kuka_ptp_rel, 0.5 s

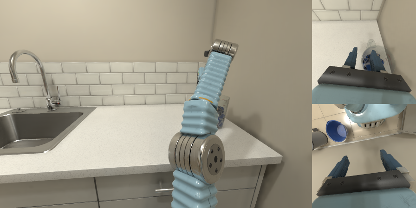R joints -18 -2 22 84 -15 110 37, 313 -138 941, 0 0 -100, 0 100 0, 94. L joints 61 1 27 36 -44 84 -163, 260 690 1091, 15 75 -64, 97 -24 -6, 40. Torso joints 254. Camera -20 94 1204, 9 95 -29, 100 -9 0

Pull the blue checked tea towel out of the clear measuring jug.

L: PTP_REL {A1 2.40, A2 -1.26, A3 -3.06, A4 5.76, A5 5.35, A6 -1.38, A7 0.52}
L: GRIP(0.0)
